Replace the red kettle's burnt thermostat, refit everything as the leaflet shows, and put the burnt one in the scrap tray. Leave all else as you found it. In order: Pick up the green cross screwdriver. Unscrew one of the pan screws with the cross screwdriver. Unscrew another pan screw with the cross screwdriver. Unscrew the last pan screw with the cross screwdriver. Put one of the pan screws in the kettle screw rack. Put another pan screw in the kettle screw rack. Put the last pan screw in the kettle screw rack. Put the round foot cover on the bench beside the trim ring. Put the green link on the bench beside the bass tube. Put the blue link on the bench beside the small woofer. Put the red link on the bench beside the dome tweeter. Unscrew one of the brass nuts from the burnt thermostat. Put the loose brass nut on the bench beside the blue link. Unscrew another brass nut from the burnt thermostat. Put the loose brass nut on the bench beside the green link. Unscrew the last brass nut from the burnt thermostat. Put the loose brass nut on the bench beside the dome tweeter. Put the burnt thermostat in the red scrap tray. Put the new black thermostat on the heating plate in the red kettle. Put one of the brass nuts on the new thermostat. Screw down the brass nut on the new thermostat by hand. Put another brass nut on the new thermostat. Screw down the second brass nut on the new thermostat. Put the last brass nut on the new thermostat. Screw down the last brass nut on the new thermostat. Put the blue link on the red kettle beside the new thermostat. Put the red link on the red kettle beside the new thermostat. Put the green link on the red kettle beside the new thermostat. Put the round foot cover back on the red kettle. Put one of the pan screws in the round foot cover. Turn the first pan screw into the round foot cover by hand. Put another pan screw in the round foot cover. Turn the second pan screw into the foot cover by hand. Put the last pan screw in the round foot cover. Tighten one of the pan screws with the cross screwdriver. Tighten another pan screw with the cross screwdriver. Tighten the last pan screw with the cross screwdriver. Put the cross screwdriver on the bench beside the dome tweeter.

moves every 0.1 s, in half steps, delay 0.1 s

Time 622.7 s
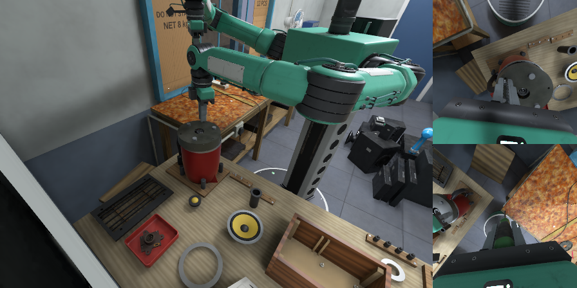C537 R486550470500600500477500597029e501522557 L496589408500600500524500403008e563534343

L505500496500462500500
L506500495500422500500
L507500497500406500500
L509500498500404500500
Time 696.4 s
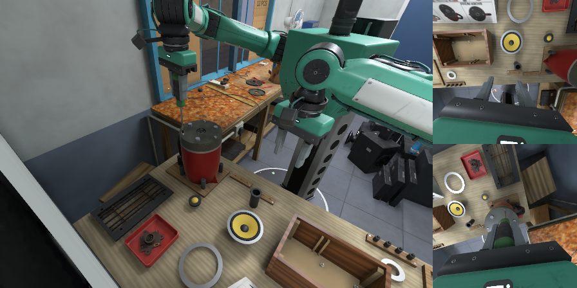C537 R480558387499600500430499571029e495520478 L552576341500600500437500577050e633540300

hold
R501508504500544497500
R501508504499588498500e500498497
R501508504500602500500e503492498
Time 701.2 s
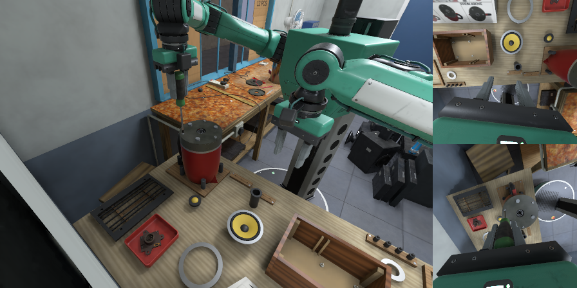C537 R480558387500600501554500584029e496516478 L552576341500600500437500577050e633540300

R503498500500396500500
R501498502500398500500e498512491
R501498502499398498500
R501498502499398498500e499510493
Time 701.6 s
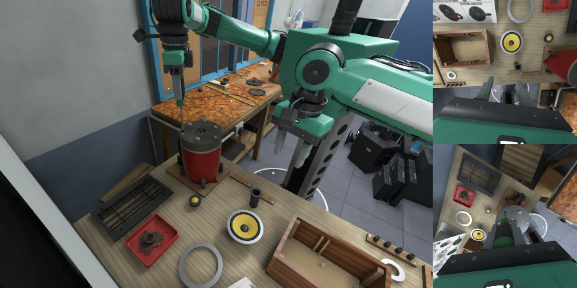C537 R480558387500600501478499598029e495519477 L552575341500600500437500577050e633540300

R503500500500404500500
R503500500500440500500
R501504502
R501506504
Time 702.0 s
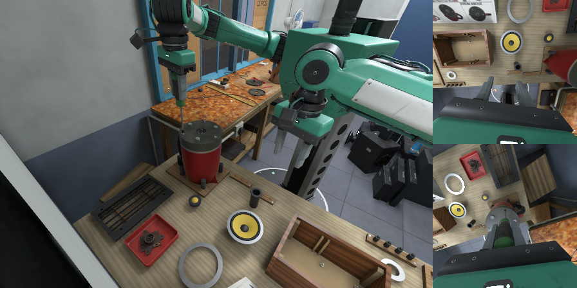C537 R480558386500600501430499571029e495520477 L552576341500600500437500577050e633540300

R501508504
hold
hold
R501506502500500500500
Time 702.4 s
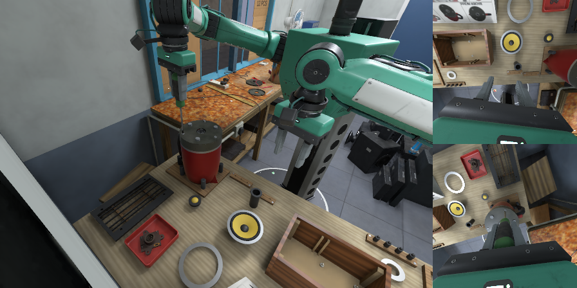C537 R480558387500600500430500571029e495520477 L552576341500600500437500577050e633540300

hold
R501506504500506500500
R501506504499544498500
R499506506499584498500e500496500
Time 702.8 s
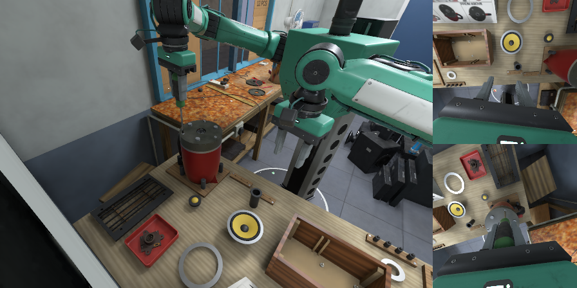C537 R480558387500600500440500580029e495520477 L552576341500600500437500577050e633540300

R501506504500600500500
R501508504500604500500e502494499
R501508504500604500500e503494500
R501508504499606498500e503492500
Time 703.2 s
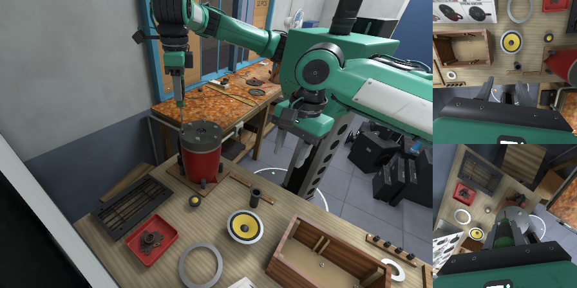C537 R480558387499600500512500599029e495517478 L552576341500600500437500577050e633540300

R501508504499606498500
R502508503500604500500
R504510505500604500500e502496499
R504510505500606500500e503492500
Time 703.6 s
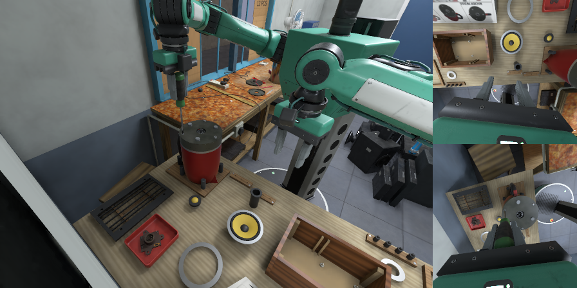C537 R480558388499600501579500561029e496515479 L552576341500600500437500577050e633540300

R504508505499604498500e503492500
R502508503499606498500e503492498
R504508502500606500500e504492499
R504508502500604500500e505492496
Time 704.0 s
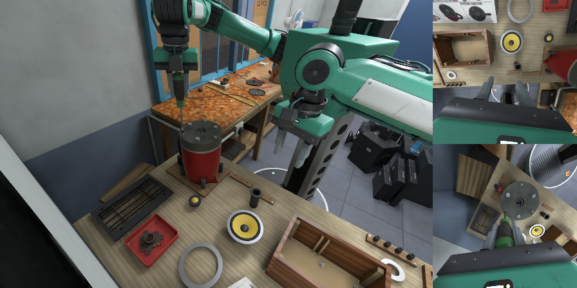C537 R481558388500600500599500488029e497512479 L552575341500600500437500577050e633540300

R504508502500604500500e505492496
R504508502500606500500e505492496
R504508502500606500500e506490495
R503508500500606500500e507490497
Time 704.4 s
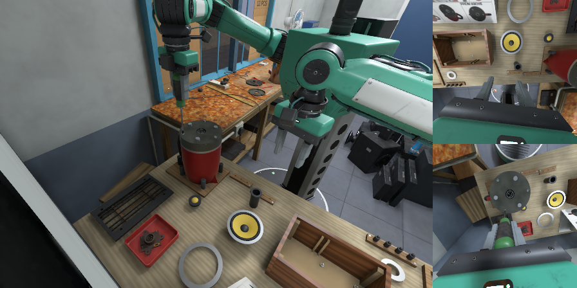C537 R481558388500600500561501421029e499508479 L552576341500600500437500577050e633540300

R503508500500604500500e508490494
R503508500500604500500e508488494
R501508502499606498500e508488494
R498508501499606498500e509488493
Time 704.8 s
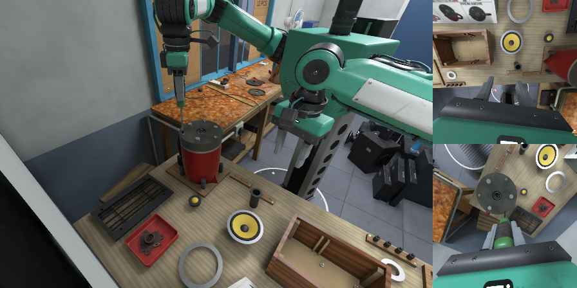C537 R481558387500600500488500401029e501504479 L552576341500600500437500577050e633540300

R498506501500606500500e510488490
R501506502500598500500
R501500502500562500500
R501496504500522500500
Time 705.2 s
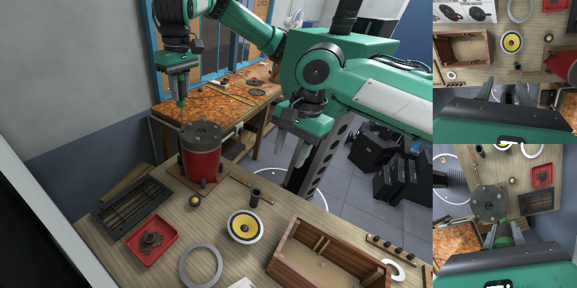C537 R481559387500600500430500428029e503501478 L552576341500600500437500577050e633540300

R501492504
R501490504500494500500
R504492505500456500500e501506494
R504496505500418500500e495514497
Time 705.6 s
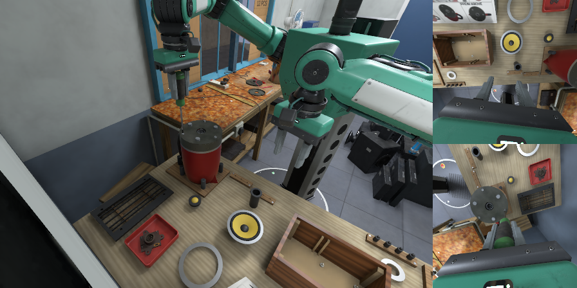C537 R481558387500600500440500420029e503501478 L552576341500600500437500577050e633540300

R502498506500400500500
R502500506500398500500
R502500506500396500500e490522497
R501498504500398500500
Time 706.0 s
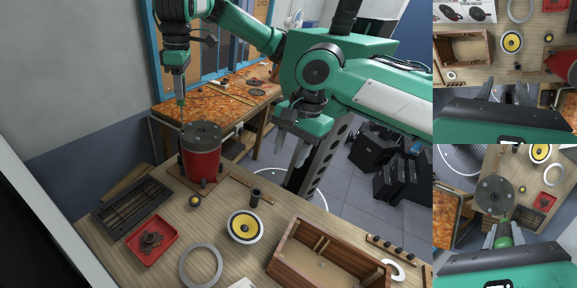C537 R481558387500600500512500401029e500505479 L552576341500600500437500577050e633540300

R499498506500398500500e492520496
R498500507500398500500
R499500506500396500500e492520496
R499500506500396500500
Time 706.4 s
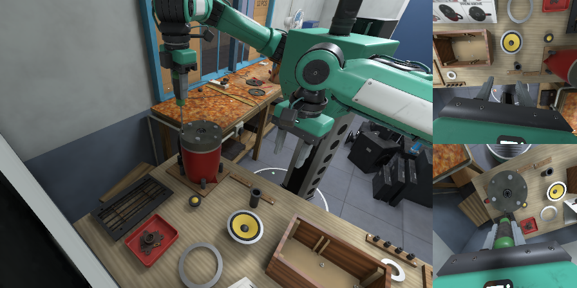C537 R481558388500600500579500439029e498509480 L552576341500600500437500577050e633540300

R498498504500398500500e493518495
R498498504500398500500
R498498504500398500500e495518491
R498498504500398500500
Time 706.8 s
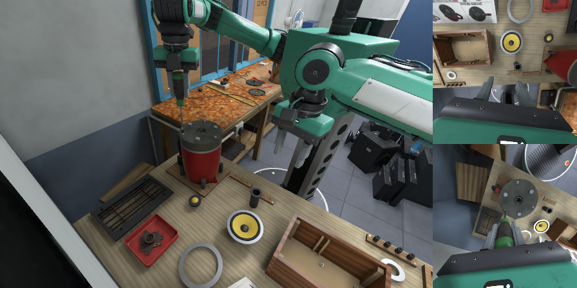C537 R480558388500600500599500512029e497513480 L552576341500600500437500577050e633540300

R498498501500396500500e498516491
R500498503500396500500
R501498502500396500500e498514491
R500498500500398500500
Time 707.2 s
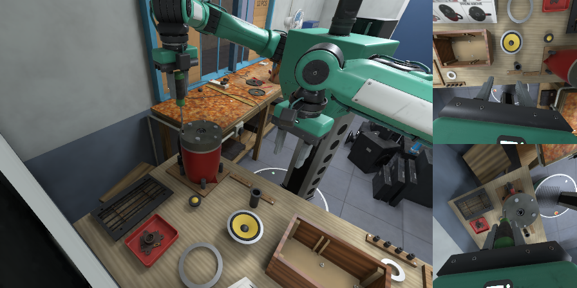C537 R480558388500600501562500579029e496516479 L552576341500600500437500577050e633540300

R500498500500398500500e498514488
R500500500500398500500
R501498502500396500500e499512493
R503496500500398500500
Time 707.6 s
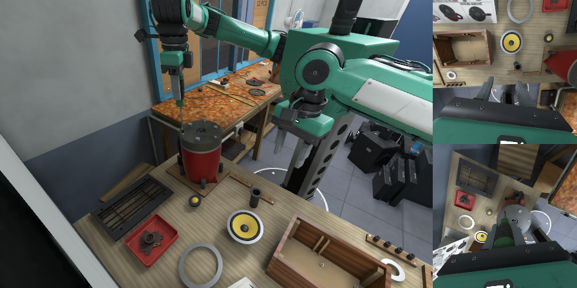C537 R480558387500600501488499599029e495518478 L552576341500600500437500577050e633540300

R503496500500398500500e501510494
R503500500499404498500
R502502503499440498500
R501506504
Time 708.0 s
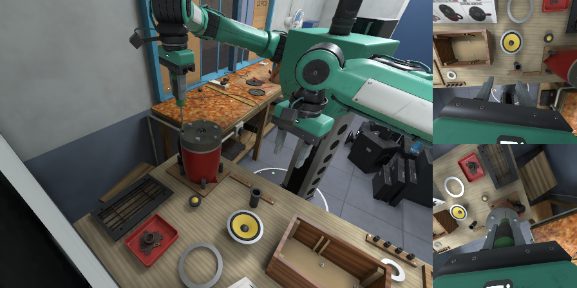C537 R480558387500600500431500572029e495521477 L552576341500600500437500577050e633540300

R502506503500498500500
R502508503
hold
hold
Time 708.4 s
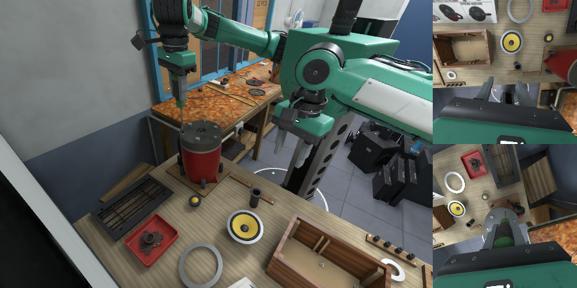C537 R480559387499600500430500571029e495521477 L552576341500600500437500577050e633540300

hold
R500508503500544500500e502498496
R499508506500586500500e502494499
R499508506500602500500e502496499
R499506506500604500500e502496499
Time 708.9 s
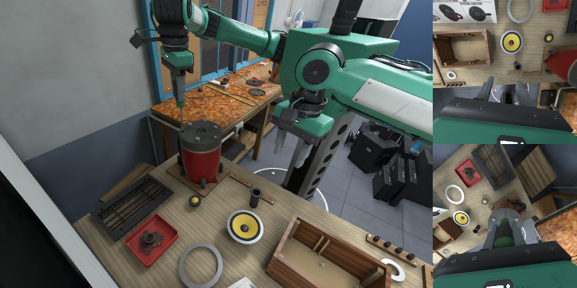C537 R480559387499600500464500593029e495519478 L552576341500600500437500577050e633540300

R499508506500606500500
R502508506500606500500e502496499
R502508506500606500500e503492500
R502508506500606500500e503492500
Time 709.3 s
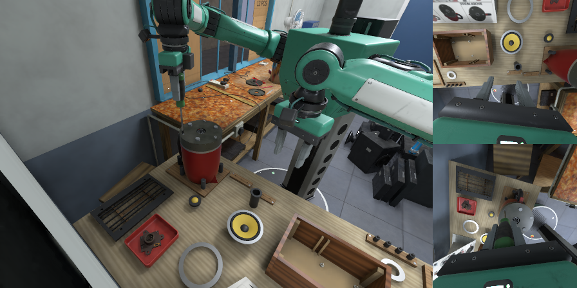C537 R480559387499600500540500591029e495517479 L552576341500600500437500577050e633540300

R502508506500606500500e502494499
R504508505500606500500e503494498
R504508505499604498500e503492498
R502508503499604498500e503492498
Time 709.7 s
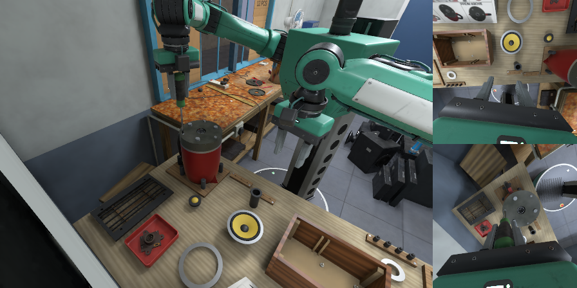C537 R481559388499600500593501536029e496514480 L552576341500600500437500577050e633540300

R502508503500606497500e503492495
R502508503500604500500e503494495
R504508502500604500500e506490495
R502508503500604500500e506490495
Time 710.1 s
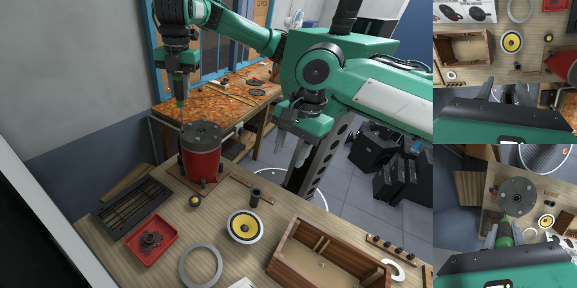C537 R481559388499600500592501460029e497511480 L552576341500600500437500577050e633540300

R501508502500606500500e505492493
R501508502500606500500e507490492
R501508502500606500500e508488491
R501506502500604500500e508488491
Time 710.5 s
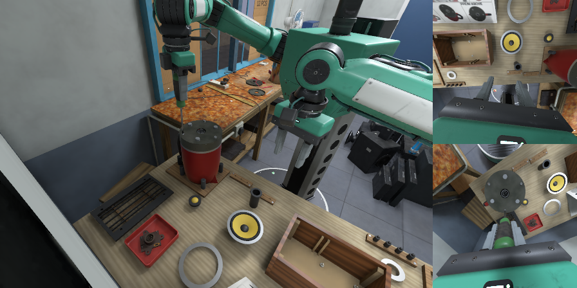C537 R481559387500600500536500407029e499507479 L552576341500600500437500577050e633540300

R500506500500604500500
R500506500500606500500e511488488
R500506500500606500500
R500506500500598500500e511488488
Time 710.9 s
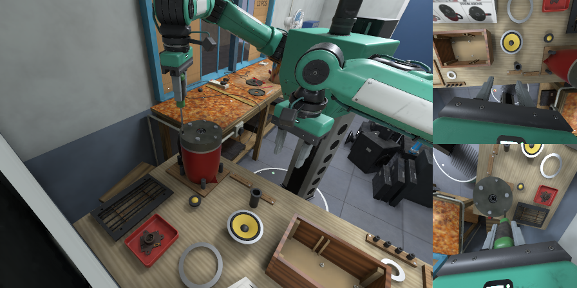C537 R481559387500600500459500409029e501503478 L552576341500600500437500577050e633540300

R498500501500560500500
R500494503500522500500
R500492503
R502488503498494501500
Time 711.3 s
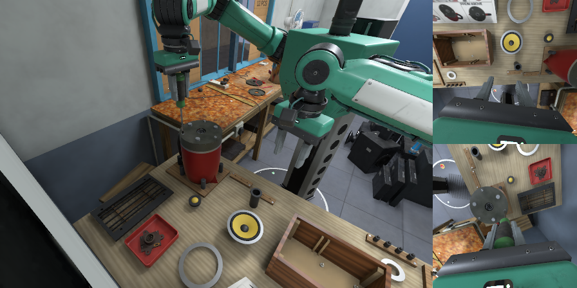C537 R481558386500600501429501430029e503502477 L552576341500600500437500577050e633540300

R504492505498456501500
R504496505500418500500e492516496
R502500506502400499500
R502500506500398500500
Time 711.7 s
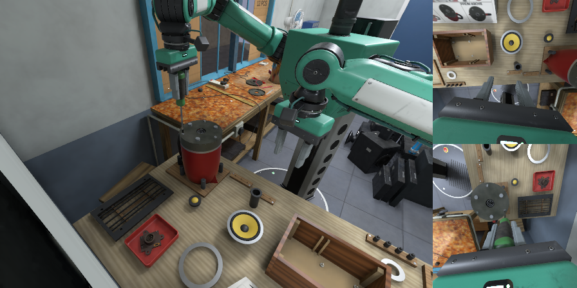C537 R481557387500600500464500407029e501504478 L552575341500600500437500577050e633540300

R501500507500398500500e490522500
R501498507500396500500
R499498506502398499500e493520498
R499500506502398499500
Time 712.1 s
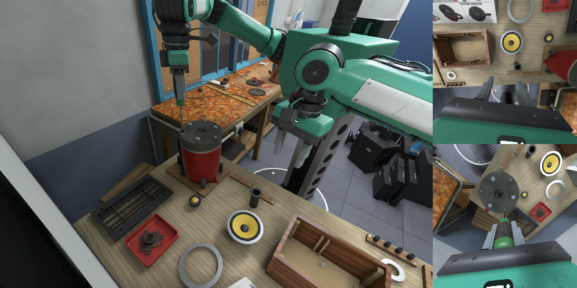C537 R481558387500600500540500409029e499508479 L552576341500600500437500577050e633540300

R499500506500396500500e492520496
R499498506500396500500
R500496503500398500500e496516495
R500500503500398500500
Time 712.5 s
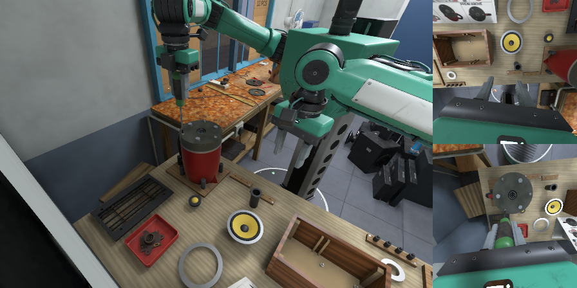C537 R481558388500600501593500464029e497512479 L552576341500600500437500577050e633540300

R500500503500396500500e495518494
R500498503500396500500
R498498504500398500500e497516493
R498498504500398500500
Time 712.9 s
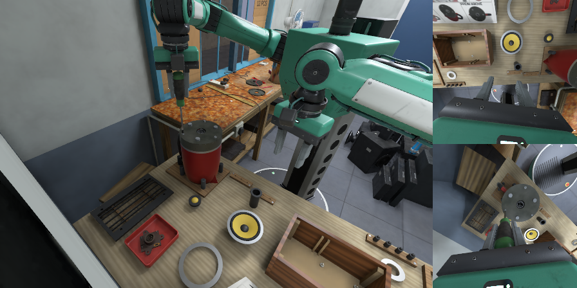C537 R480558388500600501591500540029e496515479 L552576341500600500437500577050e633540300

R500496503500396500500e498514491
R500498500500398500500
R500498500500398500500e500512490
R501498502500398500500
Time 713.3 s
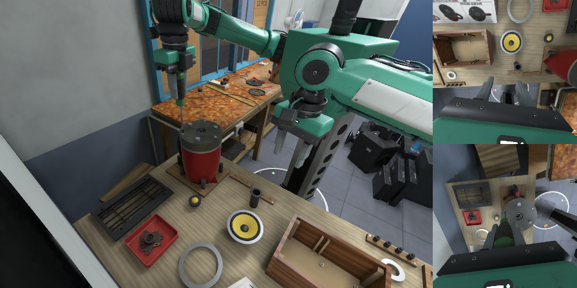C537 R480558387500600501537500593029e495518478 L552576341500600500437500577050e633540300

R503498500500396500500e499512493
R503500500500398500500
R503498500499398498500e498512488
R501498502499402498500
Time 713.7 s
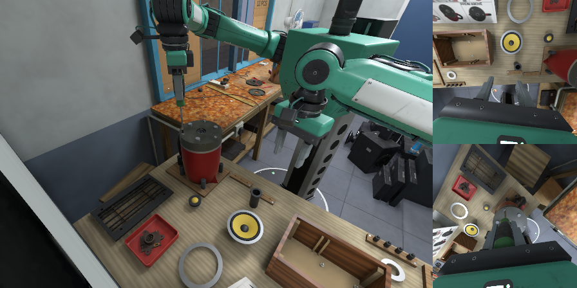C537 R480558387500600500460499592029e495520477 L552576341500600500437500577050e633540300

R501502504500440500500
R502506506
R502506503500498500500
R502508503
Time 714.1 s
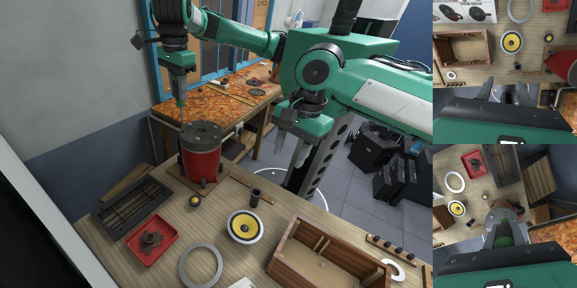C537 R480558387500600500430500571029e494521478 L552576341500600500437500577050e633540300

hold
hold
R500506503502532499500e503498495
R498506504502564499500
